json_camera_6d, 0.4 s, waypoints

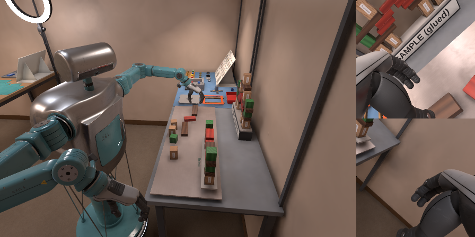R -138 273 579, 3 86 51, 100 1 -8, 53, tips 15 13 124, 21 81 125, 4 81 125. L 123 -118 1425, 3 86 51, -99 -4 12, 53, tips 15 -13 124, 21 -81 125, 4 -81 125. Base. Camera 729, -3 -86 -51
{"right": {"position": [-0.138, 0.273, 0.579], "rotation": [0.073, -0.509, 0.857, 0.997, 0.008, -0.080], "gripper": 0.053, "thumb": [0.015, 0.013, 0.124], "index": [0.021, 0.081, 0.125], "middle": [0.004, 0.081, 0.125]}, "left": {"position": [0.123, -0.118, 1.425], "rotation": [-0.123, 0.507, -0.853, -0.992, -0.035, 0.122], "gripper": 0.053, "thumb": [0.015, -0.013, 0.124], "index": [0.021, -0.081, 0.125], "middle": [0.004, -0.081, 0.125]}, "base": [0.000, 0.000, 0.000]}

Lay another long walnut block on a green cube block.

{"right": {"position": [-0.138, 0.273, 0.579], "rotation": [0.073, -0.509, 0.858, 0.997, 0.009, -0.080], "gripper": 0.053, "thumb": [0.015, 0.013, 0.124], "index": [0.021, 0.080, 0.125], "middle": [0.005, 0.080, 0.125]}, "left": {"position": [0.123, -0.128, 1.467], "rotation": [-0.120, 0.514, -0.850, -0.992, -0.033, 0.120], "gripper": 0.053, "thumb": [0.015, -0.012, 0.124], "index": [0.021, -0.081, 0.125], "middle": [0.004, -0.081, 0.125]}, "base": [0.000, 0.000, 0.000]}
